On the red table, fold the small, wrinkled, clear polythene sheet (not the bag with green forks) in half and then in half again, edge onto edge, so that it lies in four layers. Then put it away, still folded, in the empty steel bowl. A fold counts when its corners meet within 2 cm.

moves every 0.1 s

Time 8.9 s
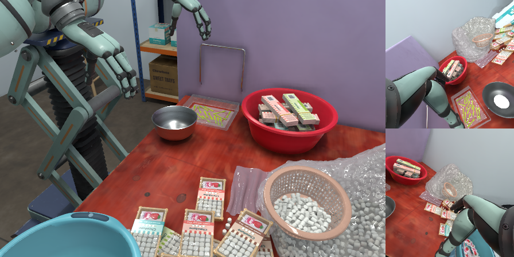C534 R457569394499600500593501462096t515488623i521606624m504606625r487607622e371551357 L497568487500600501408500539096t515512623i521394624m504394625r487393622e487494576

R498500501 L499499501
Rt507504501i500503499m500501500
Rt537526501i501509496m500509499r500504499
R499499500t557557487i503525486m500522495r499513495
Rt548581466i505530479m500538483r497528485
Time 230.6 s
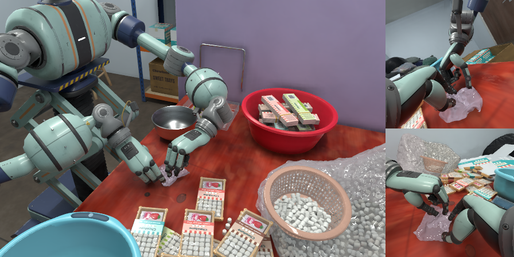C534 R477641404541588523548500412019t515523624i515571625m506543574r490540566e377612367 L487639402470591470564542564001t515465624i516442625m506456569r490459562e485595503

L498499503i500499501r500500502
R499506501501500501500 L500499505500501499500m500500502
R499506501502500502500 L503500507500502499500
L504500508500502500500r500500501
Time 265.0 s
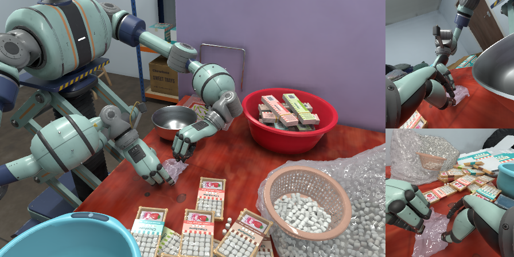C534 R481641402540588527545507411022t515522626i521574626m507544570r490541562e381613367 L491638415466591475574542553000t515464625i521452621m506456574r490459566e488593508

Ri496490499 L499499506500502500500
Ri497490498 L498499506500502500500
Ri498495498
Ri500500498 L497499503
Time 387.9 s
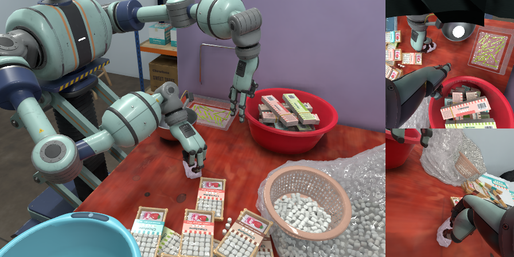C534 R502641413500600500563500423002t515529624i519534574m504557625r490532570e421608382 L549598445567567532556426536000t555397575i527356597m505459564r482355597e489552505

Rt501500500
Rt500491500m500508500
Rt500488500m500509500
Rt500490500m500509500
Rt500495500m500506501
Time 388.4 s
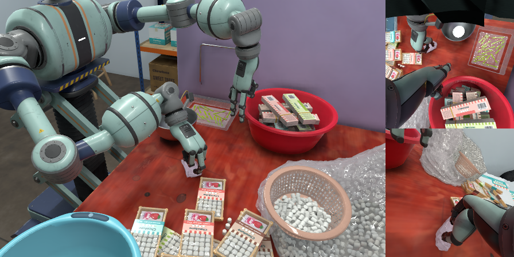C534 R502641413500600500563500423014t515520624i519534574m504565625r490532570e420608381 L549598445567567532556426536000t555397575i527356597m505459564r482355597e489552505

hold
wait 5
R499499501
R499497501
R499495500m500502500
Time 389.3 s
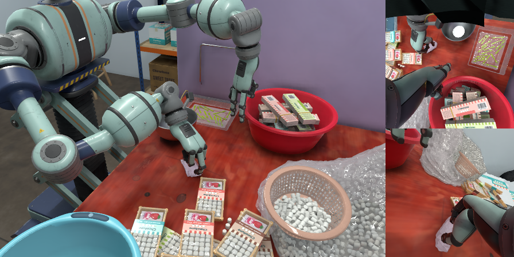C534 R502641413500600500563500423017t515519624i519534574m504568625r490532570e421607382 L549598445567567532556426536000t555397575i527356597m505459564r482355597e489552505

R499493500
R498490501
R498488501
R499487500
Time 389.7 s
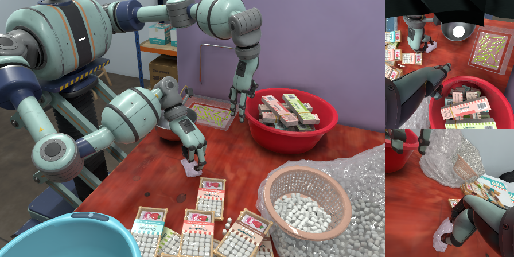C534 R502637413500600500563500423018t515519624i519534574m504569625r490532570e421606381 L549598445567567532556426536000t555397575i527356597m505459564r482355597e489552505

R498487499
R494489496500497500500
R490492491499493500500
R488495487499491500500
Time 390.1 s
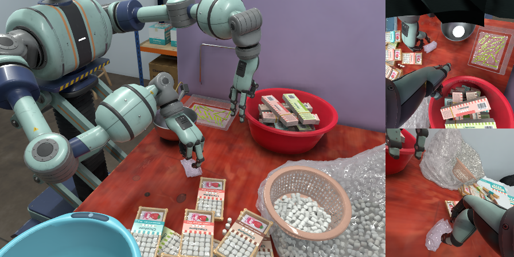C534 R499633411500600499568499427018t515519624i519534574m504569625r490532570e419604378 L549598445567567532556426536000t555397575i527356597m505459564r482355597e489552505

R487496487500491500500
R491497492500494500500
hold
hold
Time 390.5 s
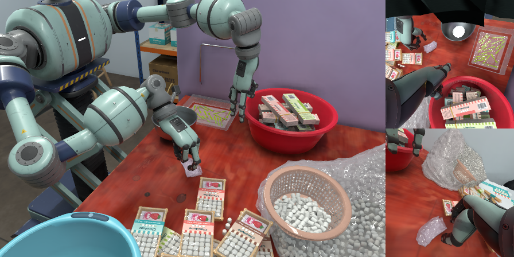C534 R496632408500600499573499432018t515519624i519534574m504569625r490532570e414603374 L549598445567567532556426536000t555397575i527356597m505459564r482355597e489552505

hold
Rt500511500m500493500
Rm500491501
Rt500509500m500491500
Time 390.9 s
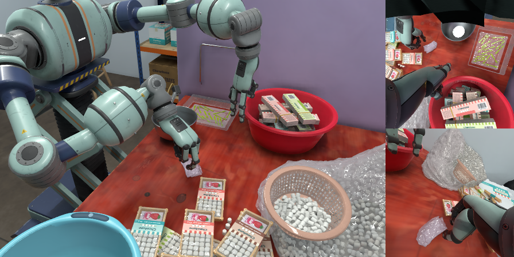C534 R496632408500600499573499432007t515527624i519534574m504563626r490532570e414603374 L549598445567567532556426536000t555397575i527356597m505459564r482355597e489552505

hold
hold
hold
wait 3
R502501507500498500500
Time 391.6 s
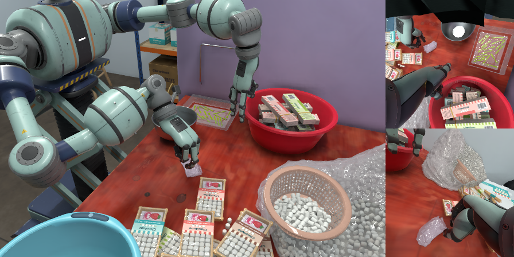C534 R497632408500600499573499432001t515530624i519534574m504558625r490532570e414603374 L549598445567567532556426536000t555397575i527356597m505459564r482355597e489552505

R505503513500496500500
R506504515500495500500
R506505513500495500500e509501507
R504508509e507502506
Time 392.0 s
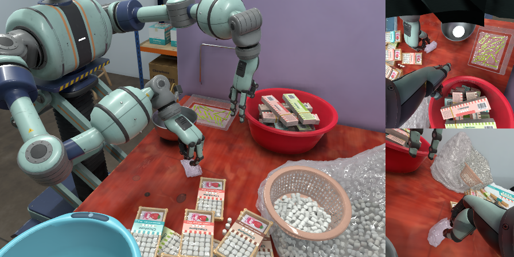C534 R500635414500600499578500437001t515530624i519534574m504558625r490532570e417604376 L549598445567567532556426536000t555397575i527356597m505459564r482355597e489552505

R502510505
R500511503
R499509501
R499507500
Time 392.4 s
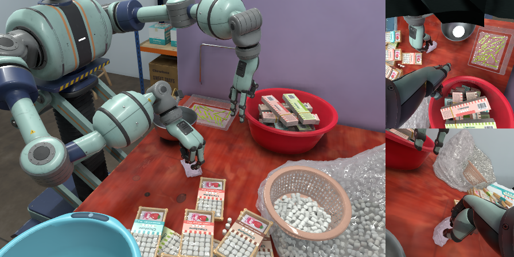C534 R500639414500600500578500437001t515530624i519534574m504558625r490532570e417606378 L549598445567567532556426536000t555397575i527356597m505459564r482355597e489552505

R499505500
R499504501
R499503501
R499502500
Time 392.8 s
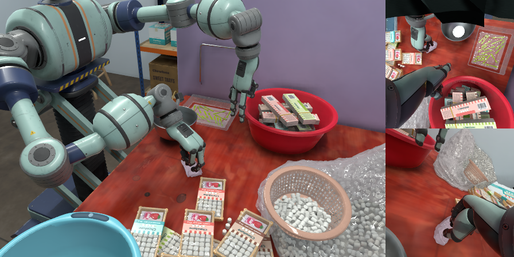C534 R500641414500600500578500437001t515530624i519534574m504558625r490532570e416607378 L549598445567567532556426536000t555397575i527356597m505459564r482355597e489552505

R499502500
hold
Rt501500500
R499503500
hold
Rt502500501
hold
Rt502501501
R499503501501500501500t502500501
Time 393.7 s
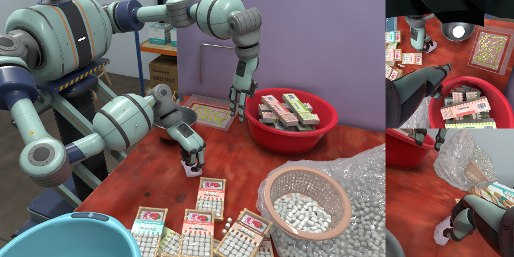C534 R500641414500600500578500437001t515530625i519534574m504558625r490532570e416607378 L549598445567567532556426536000t555397575i527356597m505459564r482355597e489552505

Rt502498501
Rt502496501
Rt502494501
Rt502493501
Rt501492501
Rt501492500
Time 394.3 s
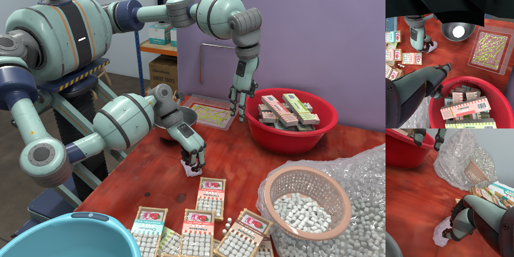C534 R500641414499600501578501437004t515527626i519534574m504558625r490532570e416607378 L549598445567567532556426536000t555397575i527356597m505459564r482355597e489552505

Rt500493500
Rt496484498m500509500
Rt498487499
Rm500509500
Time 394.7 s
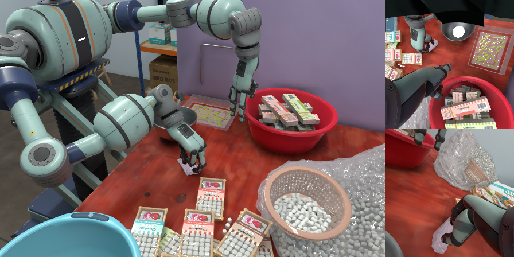C534 R500641414499600501578501437018t513516624i519534574m504564625r490532570e416607378 L549598445567567532556426536000t555397575i527356597m505459564r482355597e489552505

Rt501500500m500508501
Rt502504500m500506501
Rt502504501
Rt501504501
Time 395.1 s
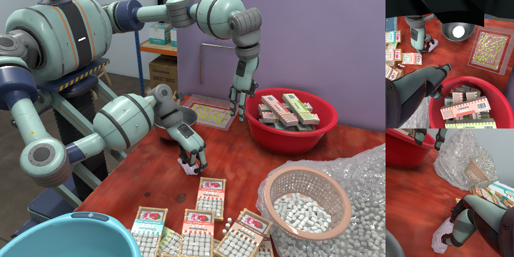C534 R500641414499600501578501437019t514518625i519534574m504569625r490532570e416607378 L549598445567567532556426536000t555397575i527356597m505459564r482355597e489552505

Rt501503500
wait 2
Rt501502500
hold
R498501500
R498499500
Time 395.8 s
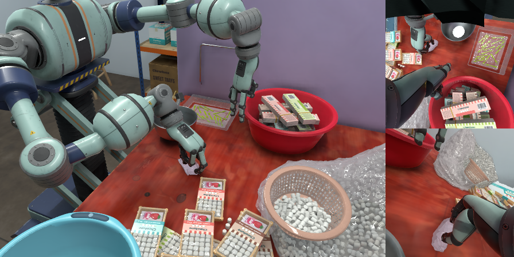C534 R500641414499600501578501437017t514520624i519534574m504570625r490532570e416607378 L549598445567567532556426536000t555397575i527356597m505459564r482355597e489552505

R499497500
R499495501
R499491501
R499489501
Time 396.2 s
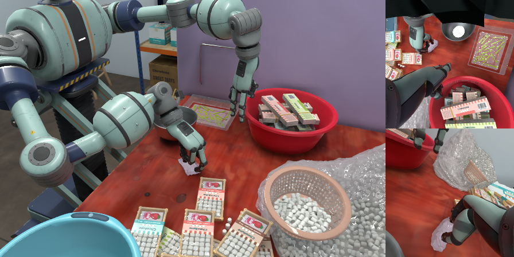C534 R500640414499600501578501437017t515521624i519534574m504571625r490532570e416606378 L549598445567567532556426536000t555397575i527356597m505459564r482355597e489552505

R499488501
R499487500
R496488497500499500500
R492491493
